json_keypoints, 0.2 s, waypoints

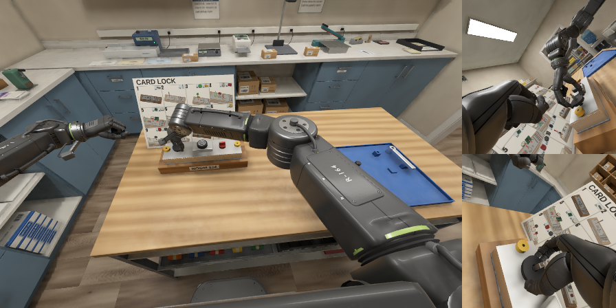R 597 163 101, 2 0 -100, 81 58 1, 40, tips 13 14 105, 20 67 106, 5 66 105, -8 36 47, -19 35 43. L 598 321 170, 29 -62 -73, -24 69 -68, 0, tips 29 -54 85, 17 -35 54, 4 -34 54, -8 -32 49, -19 -32 46. Base. Head -5 48. Camera 134 -4 552, 66 -6 -75, -9 -100 0
{"right": {"points": [595.1, 163.5, 221.2, 573.0, 146.1, 100.8, 621.6, 180.7, 101.6], "thumb": [12.6, 14.2, 104.6], "index": [19.7, 66.9, 105.5], "middle": [5.3, 65.9, 105.0], "ring": [-8.5, 36.3, 46.7], "little": [-18.6, 35.3, 43.2]}, "left": {"points": [562.6, 395.2, 257.9, 595.2, 327.9, 163.5, 600.1, 314.1, 177.2], "thumb": [29.4, -54.5, 85.5], "index": [16.9, -34.7, 53.5], "middle": [4.4, -34.0, 53.7], "ring": [-8.2, -31.8, 49.2], "little": [-18.7, -31.7, 46.0]}, "base": [0.0, 0.0, 0.000], "head": [-0.086, 0.838]}

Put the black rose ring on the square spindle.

{"right": {"points": [594.4, 163.0, 214.2, 578.6, 150.0, 93.9, 614.7, 175.7, 94.6], "thumb": [12.8, 22.2, 103.6], "index": [19.2, 62.8, 105.2], "middle": [5.3, 62.0, 104.1], "ring": [-8.5, 36.5, 46.5], "little": [-18.3, 35.3, 43.4]}, "left": {"points": [562.6, 394.9, 258.0, 595.1, 327.7, 163.5, 600.0, 313.9, 177.2], "thumb": [29.0, -55.2, 85.4], "index": [16.9, -34.7, 53.4], "middle": [4.4, -34.0, 53.6], "ring": [-8.4, -32.0, 49.7], "little": [-18.3, -31.2, 45.9]}, "base": [0.0, 0.2, 0.000]}
